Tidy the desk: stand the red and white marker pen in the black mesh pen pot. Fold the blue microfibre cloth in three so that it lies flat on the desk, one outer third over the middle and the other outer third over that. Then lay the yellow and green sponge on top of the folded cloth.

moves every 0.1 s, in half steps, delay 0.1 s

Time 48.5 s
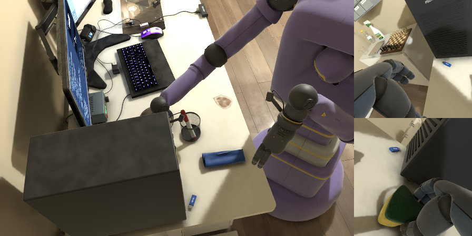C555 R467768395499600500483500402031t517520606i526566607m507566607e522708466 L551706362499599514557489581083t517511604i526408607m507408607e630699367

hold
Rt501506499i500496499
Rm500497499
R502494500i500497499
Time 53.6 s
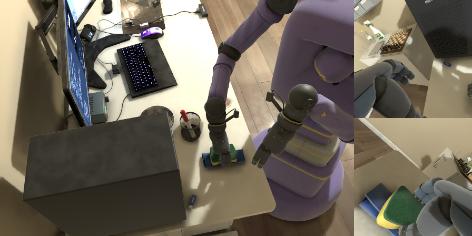C555 R525763389500600500512500401038t516515606i526569607m507569607e537720483 L551706362499599514557489581083t517511604i526408607m507408607e630699367

Rt501478498i500519499m500519499
Rt501481496i500517498m500517498
Rt500490497i500508499m500508499
Rt500496499i500502500m500502500
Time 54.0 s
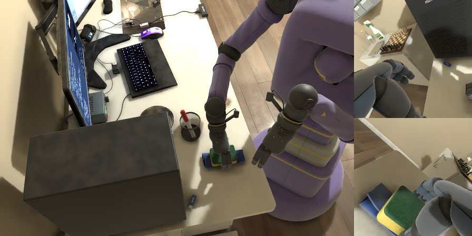C555 R525763389500600500512500401079t517494605i526588607m507588607e537720483 L551706362499599514557489581083t517511604i526408607m507408607e630699367

hold
hold
Rt500501500
hold
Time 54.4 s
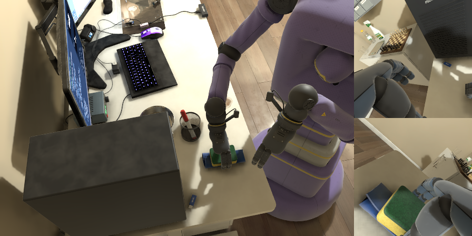C555 R525763389500600500512500401083t517490604i526590607m507590607e537720483 L551706362499599514557489581083t517511604i526408607m507408607e630699367

Rt500501500
hold
hold
R504492501
R504484501
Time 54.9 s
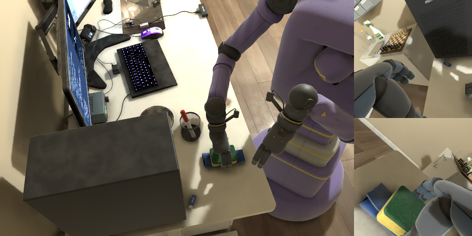C555 R525763389500600500512500401083t517491604i526590607m507590607e537720483 L551706362499599514557489581083t517511604i526408607m507408607e630699367

R502470500
R502454502
R501440506498500500500e492494503
R500430512494500499500
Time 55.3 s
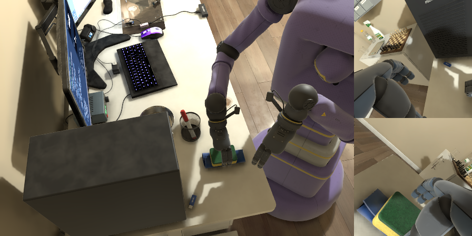C555 R525756389500600500512500401083t517491604i526590607m507590607e536719483 L551706362499599514557489581083t517511604i526408607m507408607e630699367

R499424522490500499500
R498420532486500498500
R497428534484500498500
R499446526486500498500
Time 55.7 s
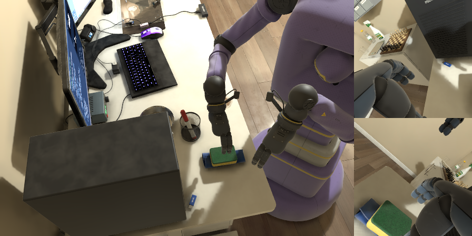C555 R524740394501600491512491401083t517491604i526590607m507590607e533717489 L551706362499599514557489581083t517511604i526408607m507408607e630699367

R500466514
R503486504498500500500
hold
hold
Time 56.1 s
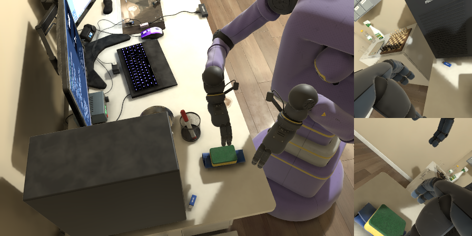C555 R524735396502599486512486402083t517491604i526590607m507590607e532715494 L551706362499599514557489581083t517511604i526408607m507408607e630699367

hold
hold
R502496500
hold
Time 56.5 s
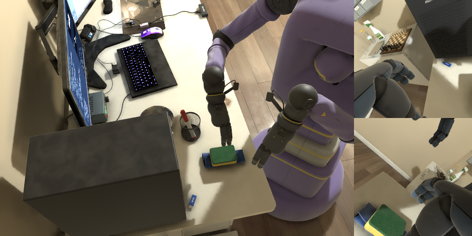C555 R524735396502599486512486402083t517491604i526590607m507590607e532715494 L551706362499599514557489581083t517511604i526408607m507408607e630699367

hold
hold
hold
hold
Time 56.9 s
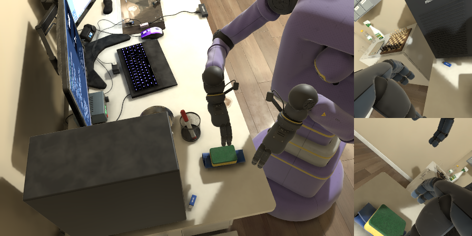C555 R524735396502599486512486402083t517491604i526590607m507590607e532715494 L551706362499599514557489581083t517511604i526408607m507408607e630699367

done
